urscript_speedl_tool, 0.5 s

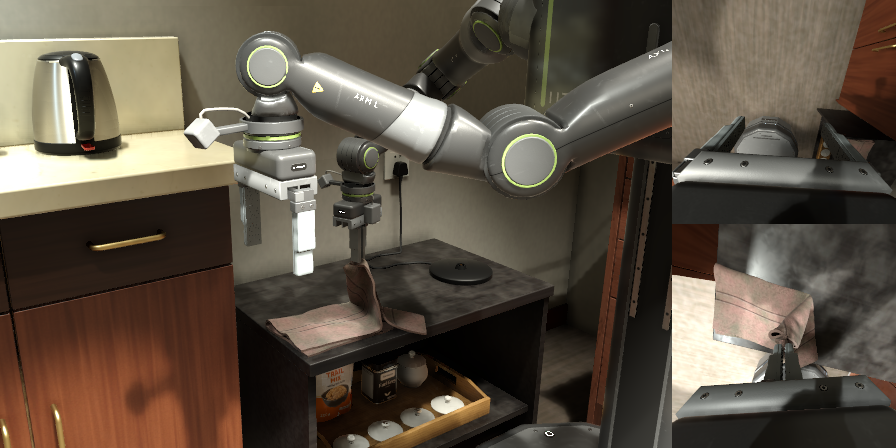R 43 469 1293, 1 100 0, 58 -1 81, 4. L -70 257 730, 0 100 0, -56 0 83, 110. Camera 1083, 0 30 95, 100 0 0

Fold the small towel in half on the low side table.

speedl(in_tool([0.020, 0.077, -0.018, 0.01, 0.00, 0.68]), a=5) # right
rq_move(246) # right
speedl(in_tool([0.000, 0.000, 0.000, 0.00, 0.00, 0.00]), a=5) # left
rq_move(0) # left
